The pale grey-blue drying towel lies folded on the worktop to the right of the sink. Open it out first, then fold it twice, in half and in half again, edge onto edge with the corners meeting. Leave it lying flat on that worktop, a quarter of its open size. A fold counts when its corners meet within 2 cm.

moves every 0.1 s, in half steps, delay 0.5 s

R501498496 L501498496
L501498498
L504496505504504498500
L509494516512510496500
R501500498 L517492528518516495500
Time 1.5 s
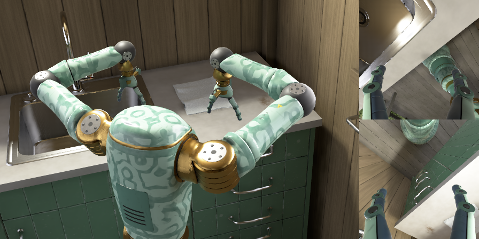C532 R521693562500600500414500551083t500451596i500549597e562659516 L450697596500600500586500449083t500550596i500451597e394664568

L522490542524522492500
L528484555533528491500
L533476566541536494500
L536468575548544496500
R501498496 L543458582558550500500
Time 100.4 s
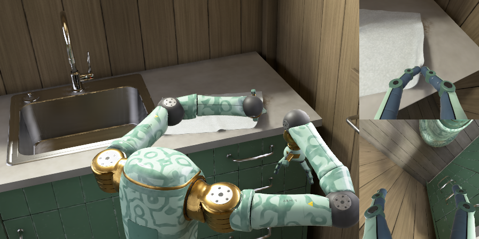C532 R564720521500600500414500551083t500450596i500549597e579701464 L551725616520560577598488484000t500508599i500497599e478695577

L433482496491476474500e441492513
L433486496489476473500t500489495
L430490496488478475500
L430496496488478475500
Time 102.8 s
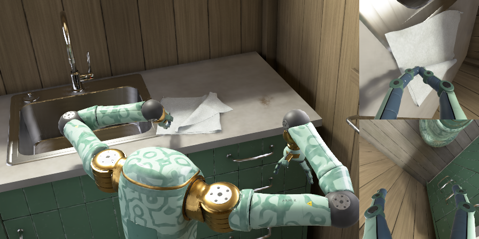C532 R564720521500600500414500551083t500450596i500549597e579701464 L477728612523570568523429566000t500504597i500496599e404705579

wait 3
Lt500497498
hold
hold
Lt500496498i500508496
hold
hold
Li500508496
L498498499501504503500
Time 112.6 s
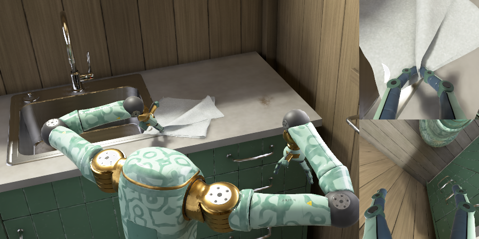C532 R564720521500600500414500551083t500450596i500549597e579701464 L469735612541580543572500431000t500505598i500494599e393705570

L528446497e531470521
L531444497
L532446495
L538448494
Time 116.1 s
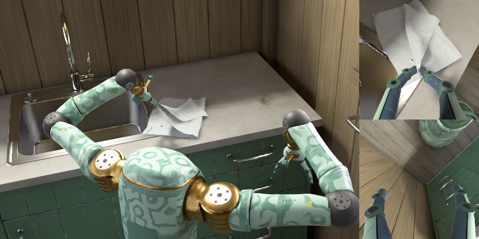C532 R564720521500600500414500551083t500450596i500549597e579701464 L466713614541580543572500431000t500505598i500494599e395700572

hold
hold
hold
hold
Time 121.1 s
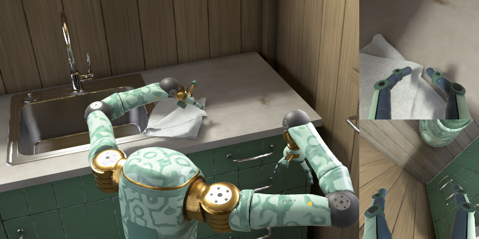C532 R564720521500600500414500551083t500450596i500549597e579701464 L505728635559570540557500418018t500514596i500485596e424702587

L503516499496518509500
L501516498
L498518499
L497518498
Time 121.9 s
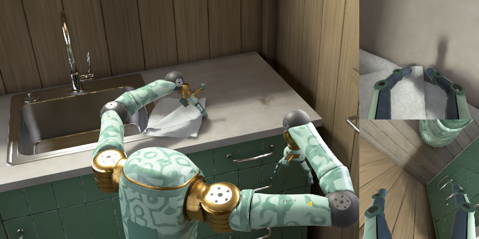C532 R564721521500600500414500551083t500450596i500549597e579701464 L508734636555582514525500403018t500514596i500485596e435705589

Lt500496500i500504501
hold
Lt500495500i500505500
Lt500495500i500505500
Li500505500
Lt500495500i500505500
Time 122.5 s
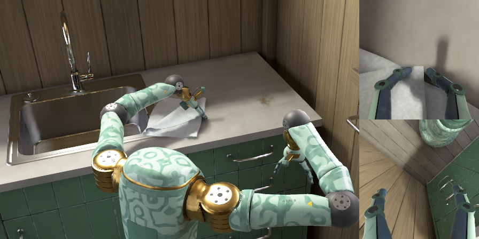C532 R564720521500600500414500551083t500450596i500549597e579701464 L507737636555582514525500403018t500514596i500486597e435706589

Lt500495500i500505500
Lt500495500i500505500
Lt500495500i500505500
Lt500494500i500506500
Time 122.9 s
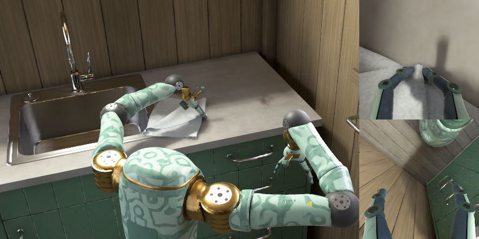C532 R564720521500600500414500551083t500450596i500549597e579701464 L507737637555582514525500403007t500508596i500490597e435706589

Lt500493499i500503499
Lt500493497i500510496
Lt500488493i500517491
Lt500485491i500523488
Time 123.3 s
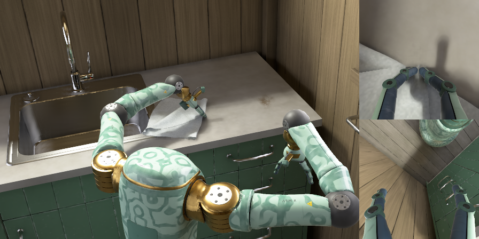C532 R564720521500600500414500551083t500450596i500549597e579701464 L507737636555582514525500403001t500505597i500493597e435706589

L498500499
L497488501
L495474504
L492466504
L492468504
L494478501
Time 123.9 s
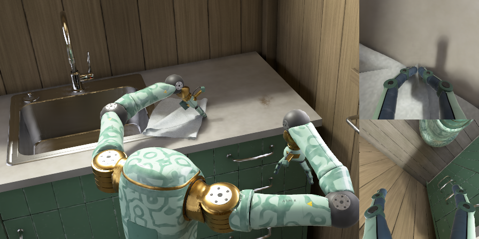C532 R564721521500600500414500551083t500450596i500549597e579701464 L507737636555582514525500403000t500503598i500493598e435706589

hold
hold
hold
hold
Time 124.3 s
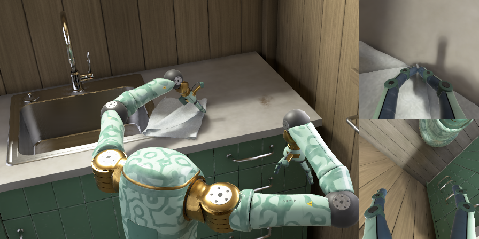C532 R564720521500600500414500551083t500450596i500549597e579701464 L506731638555582514525500403000t500503598i500493598e436703589

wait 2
L487484508493488493500
L479470517486476485500
L475464519483472482500
L475464519483472482500
L475466519483472482500
L477470520483470482500
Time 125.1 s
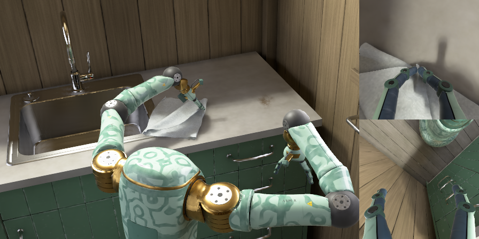C532 R564720521500600500414500551083t500450596i500549597e579701464 L506730638555582514525500403000t500503598i500493598e436703589

L478474519483470482500
L476476518482472483500
L475478519482472483500
L476482518483470482500
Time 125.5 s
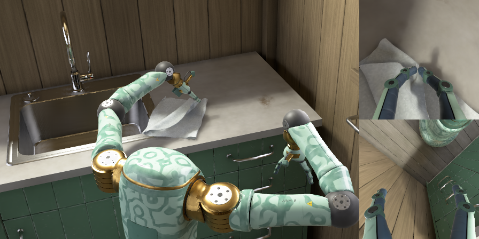C532 R564720521500600500414500551083t500450596i500549597e579701464 L502723642562577516542485411000t500503598i500493598e433702589

Re501500503 L476486518483470482500e489494498
L476488518484472484500
L476490518484472484500
L476492518483472482500
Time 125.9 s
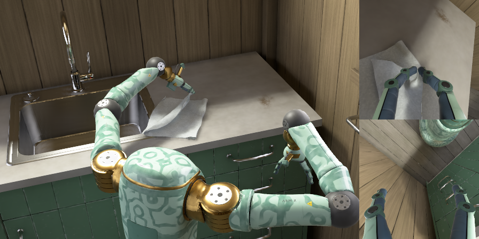C532 R564720521500600500414500551083t500450596i500549597e579701464 L497718647568571521557468425000t500503598i500493598e431701589

L475494519483470482500
L477496520483470482500
L478500519482472483500
L476504518482472483500
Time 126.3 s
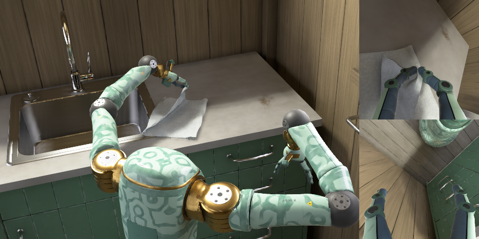C532 R564720521500600500414500551083t500450596i500549597e579701464 L492714652571565527566451443000t500503598i500493598e428700588

L476508518485470483500
L477510516485470483500
L477512516482472483500
L479516517482472483500
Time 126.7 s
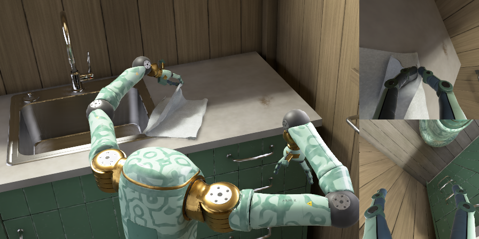C532 R564720521500600500414500551083t500450596i500549597e579701464 L487713657572559535569436465000t500503598i500493598e425701587

L480522515483472482500
L481528514483472482500
L481530514482470483500
L482530512484470484500
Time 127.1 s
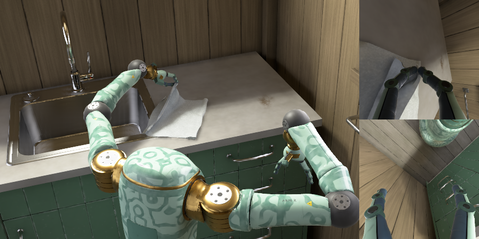C532 R564720521500600500414500551083t500450596i500549597e579701464 L483715661571555544565425489000t500503598i500493598e422702587

L482530512485472483500
L482526512485474483500
L488516507490482490500
hold
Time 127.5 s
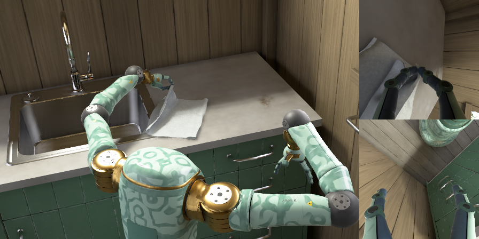C532 R564720521500600500414500551083t500450596i500549597e579701464 L478720665568552551554417512000t500503598i500493598e421705587

L499498497
hold
hold
hold
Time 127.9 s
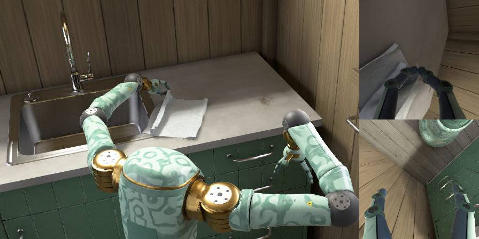C532 R564720521500600500414500551083t500450596i500549597e579701464 L474727669563550559539414532000t500503598i500493598e419707586

hold
hold
hold
hold
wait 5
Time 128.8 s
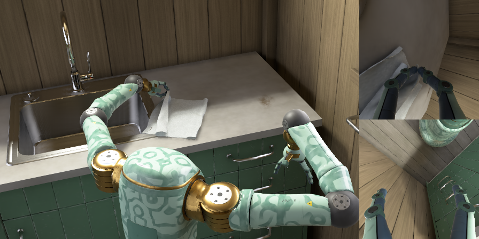C532 R564720521500600500414500551083t500450596i500549597e579701464 L474727669562551560537414535000t500503598i500493598e419707586

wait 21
L500502500497486501500
L499506502496470502500
L499508502496464502500
L501508503496464502500
L499508504496464502500e523476506
L499506504496464502500
L498506503494464501500
L498508503494464501500
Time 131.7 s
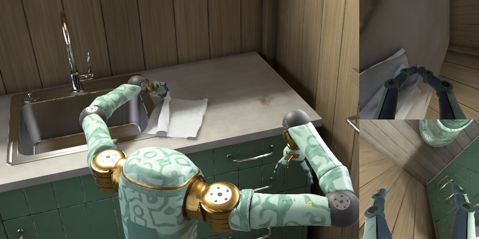C532 R564720521500600500414500551083t500450596i500549597e579701464 L474729670552553567533415541000t500503598i500493598e419705586

L499508504496466502500
L498510503496472502500
L492512502497484501500
L488514499500494500500
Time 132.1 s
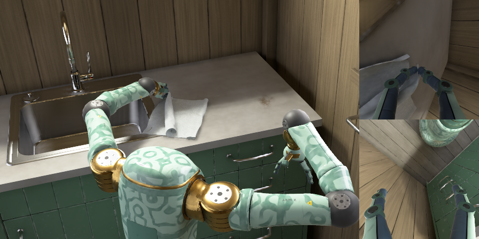C532 R564720521500600500414500551083t500450596i500549597e579701464 L473731672530556577520417553000t500503598i500493598e424700587

L484512502
L484506502
L483502500
L483502500
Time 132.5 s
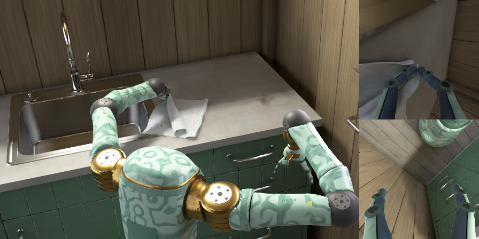C532 R564721521500600500414500551083t500450596i500549597e579701464 L473733673514559580511419558000t500503598i500493598e428700588

hold
hold
hold
L498498499
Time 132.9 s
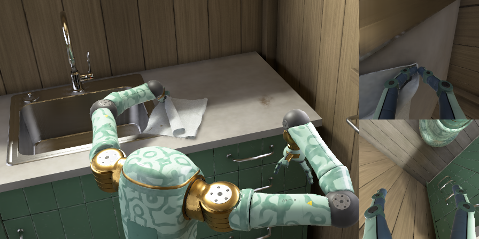C532 R564720521500600500414500551083t500450596i500549597e579701464 L470735674513558580510419557000t500503598i500493598e427701588

L498494499
L498494499
hold
hold
hold
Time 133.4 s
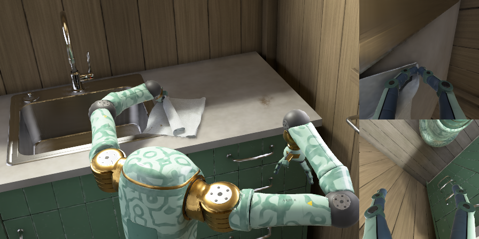C532 R564720521500600500414500551083t500450596i500549597e579701464 L469735674513558580510419558000t500504598i500494598e427701588

hold
L498498496
hold
L498498496
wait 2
Lt500487493i500519489
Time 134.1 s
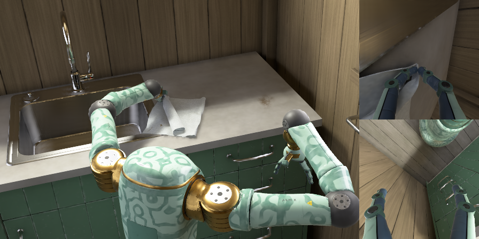C532 R564720521500600500414500551083t500450596i500549597e579701464 L469735674513558580510419558000t500503598i500493598e427701588

Lt500496496i500509494
Lt500506499i500498498
Lt500510499i500494499
Lt500511500i500492500
Lt500507500i500493500
Lt500502500
Li500495501
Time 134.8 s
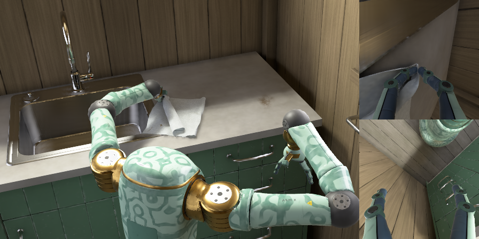C532 R564720521500600500414500551083t500450596i500549597e579701464 L468735674513558580510419558000t500504597i500493598e427701588

L494500498i500494501
L483498500i500493501
L476492503
L478482504i500493501
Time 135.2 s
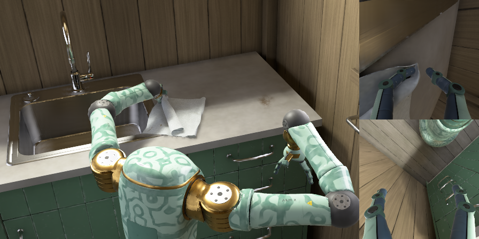C532 R564720521500600500414500551083t500450596i500549597e579701464 L468735674513558580510419557014t500515596i500490596e427701588

L483466503i500495501
L490448500i500500501
L496444492499502504500i500503500
L503452478499508512500
L507464464501514520500
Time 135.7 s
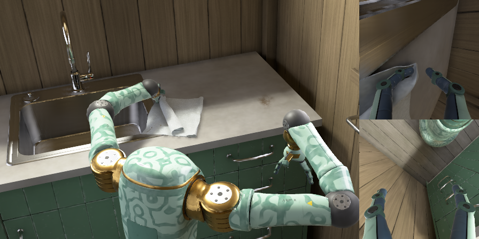C532 R564720521500600500414500551083t500450596i500549597e579701464 L466734675513559580510419558016t500514596i500487596e425701588

L511472455502518526500e482474490
L514478451500520529500i500501500
L516480448499522530500
L516480448501522530500
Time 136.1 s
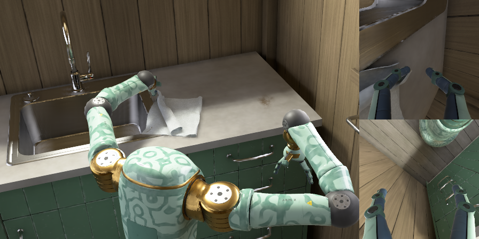C532 R564720521500600500414500551083t500450596i500549597e579701464 L464725675513559580512419558019t500514596i500484597e424698587

L514478447501520530500
L516478448500520532500
L515480450499522530500
L514482447500522529500
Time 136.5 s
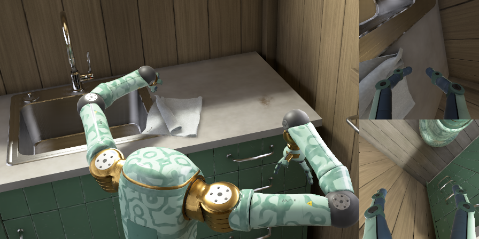C532 R564720521500600500414500551083t500450596i500549597e579701464 L466719667512561579533423555017t500514597i500486597e419693584

L517486444501522530500
L519496436501522530500
L521506427499520530500
L521514423499520530500e502484494
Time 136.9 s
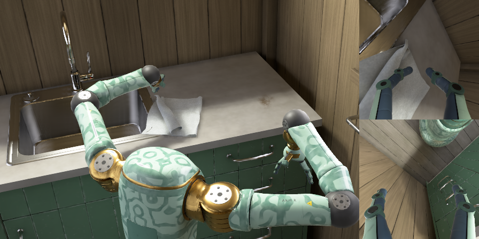C532 R564720521500600500414500551083t500450596i500549597e579701464 L470714654510563577561435546016t500514597i500487597e415688582

L521516423501522530500e506482494
L521516423501522530500
L522516421499520530500
L522516421499520530500
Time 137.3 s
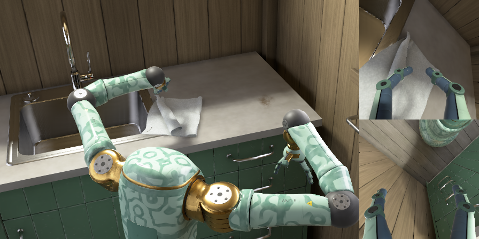C532 R564720521500600500414500551083t500450596i500549597e579701464 L473712644508565576578449535016t500514597i500487597e414686580

L522514421501522530500
L521516420501522530500
L519516421500520529500
L514512440499516523500
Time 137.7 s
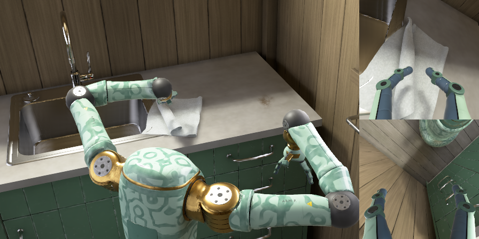C532 R564720521500600500414500551083t500450596i500549597e579701464 L478716627505566575592468522016t500514597i500487597e414683579

L506506470499508512500
hold
hold
hold
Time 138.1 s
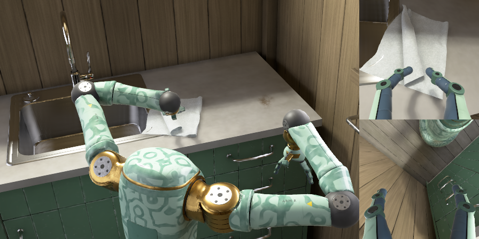C532 R564720521500600500414500551083t500450596i500549597e579701464 L483720608501566575600493504016t500514597i500487597e422678580

L498498499
L500498500500502500500t500506500i500494500
L502500508499516502500t500517500i500482500e489502498
L505502518498530503500t500526500i500474500
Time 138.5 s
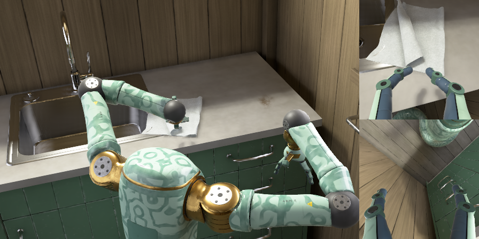C532 R564720521500600500414500551083t500450596i500549597e579701464 L485721602500566575600501499016t500514597i500487597e424677580

L504504522495536504500
L506504523495536504500
L506504523495538504500
L506504523495538504500
L504504522497536505500
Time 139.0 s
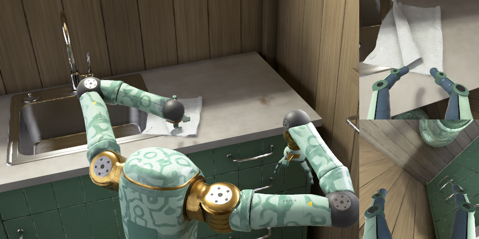C532 R564720521500600500414500551083t500450596i500549597e579701464 L486722604505567574600502491035t500524597i500478597e423677579

L505502521497536505500
L507502522495538504500e485510497
L506504523495538504500e491508499
L506502523497538505500e494508501
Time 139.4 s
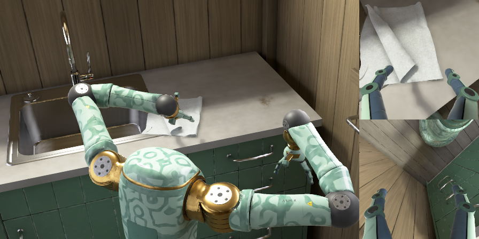C532 R564720521500600500414500551083t500450596i500549597e579701464 L488723609523570567593504464069t500541597i500461597e416681579

L506502523497536505500e501508503
L506504523495536504500
L507504522495538504500
L509502523495538504500
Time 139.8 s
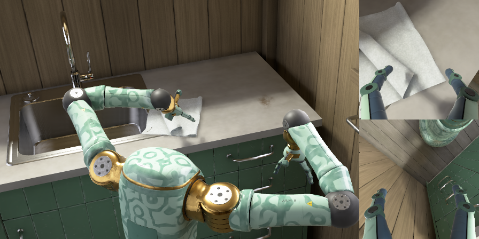C532 R564720521500600500414500551083t500450596i500549597e579701464 L489724614538573557580506440070t500541597i500460597e412685578

L509502523497538505500
L507504522498538503500
L507504522497538505500
L506504523497538505500
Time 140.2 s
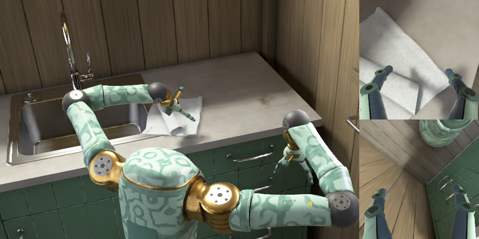C532 R564720521500600500414500551083t500450596i500549597e579701464 L491725619549577542560505420070t500541597i500460597e411686579

L508504524495538504500
L509504523495538504500
L510502521497538505500
L507502522497538505500
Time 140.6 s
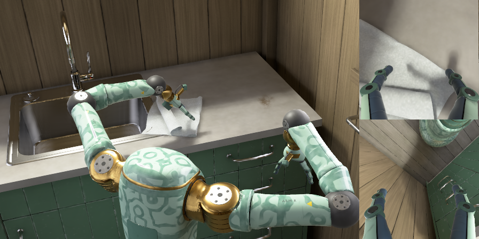C532 R564720521500600500414500551083t500450596i500549597e579701464 L493726624556579525536504407070t500541597i500460597e414689581

L507504522497534505500
L504502512499522502500
hold
hold
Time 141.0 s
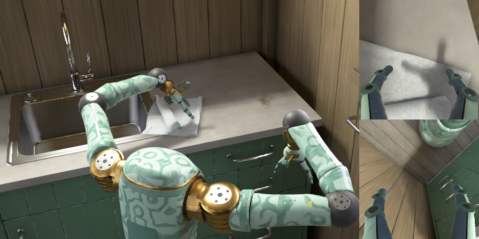C532 R564720521500600500414500551083t500450596i500549597e579701464 L496727629557582506508501400070t500541597i500460597e421693585

hold
L498518499
L498536499
L497536498
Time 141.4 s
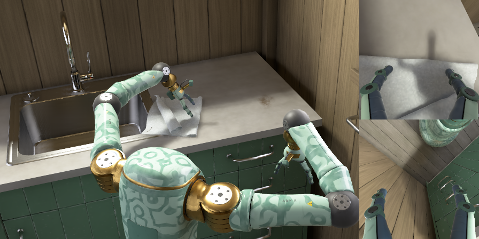C532 R564721521500600500414500551083t500450596i500549597e579701464 L497728633556583493488499401070t500541597i500460597e431695588

L498526496
L498520496
L501518498
L517510500500496500500
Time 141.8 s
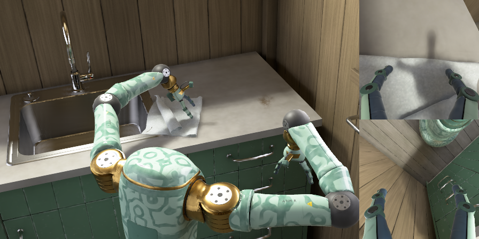C532 R564720521500600500414500551083t500450596i500549597e579701464 L497731633555583493488499401070t500541597i500460597e431696588

L534502499500490500500e531494504
L543502500500488500500e538494504
L544502499500488500500e541498504
L544502499499488502500e542502502
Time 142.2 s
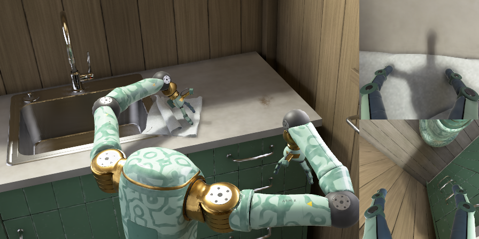C532 R564720521500600500414500551083t500450596i500549597e579701464 L497736633556583493488500401070t500541597i500460597e430699588

L546502500500488500500e544502503
L546502500500488500500e546502500
L543502500500488500500e546502500
L543502500500488500500e547500498
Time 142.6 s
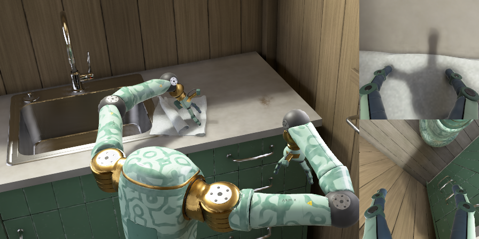C532 R564721521500600500414500551083t500450596i500549597e579701464 L504737633556583497495500400071t500541596i500459597e435698589

L543502500500488500500i500502501
L544502499499488502500
L542498499500488500500
L526480498500492500500
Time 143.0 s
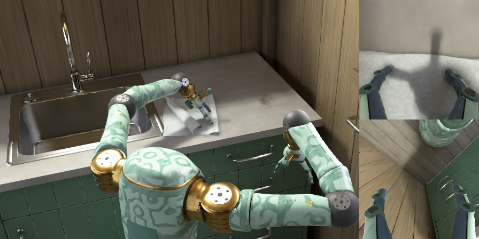C532 R564720521500600500414500551083t500450596i500549597e579701464 L514737634556583502504500400071t500541596i500459596e443698589

L509462494500494500500
L500456486502482497500
L499466477503470495500i500499500
L499472473503464492500i500499499
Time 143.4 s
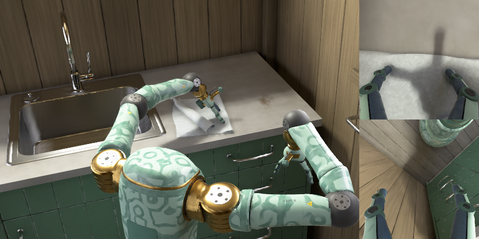C532 R564721521500600500414500551083t500450596i500549597e579701464 L524737634555583507514500401071t500541596i500459597e454698587

L501474474503462492500
L501474474503462492500
L501474474503462495500
L501476474503462495500e504464483
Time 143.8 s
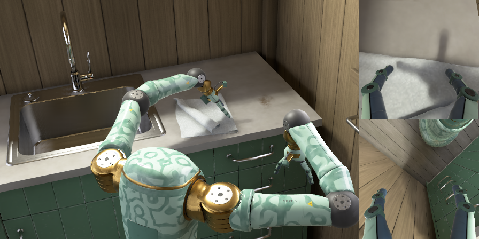C532 R564720521500600500414500551083t500450596i500549597e579701464 L526730633555582514524500403069t500541597i500461597e454694587

L500480476504460493500e507478490
L500490478506460494500e507488493
L499498480507462497500e512496496
L499500480507462497500e519498496
